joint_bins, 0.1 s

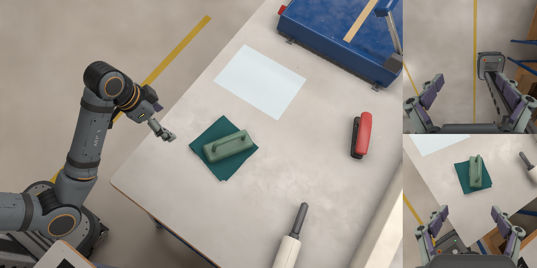R joints 27 31 106 11 -114 26, 541 -420 198, 29 -36 -89, -52 -83 17, 92. L joints -7 129 122 121 -64 27, 402 337 254, 0 0 -100, 0 -100 0, 106. Torso joints 766. Camera 279 -712 975, 34 23 -91, 59 -81 1

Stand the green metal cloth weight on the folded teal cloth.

128 128 127 128 128 128 220 128 128 128 128 128 128 255 128
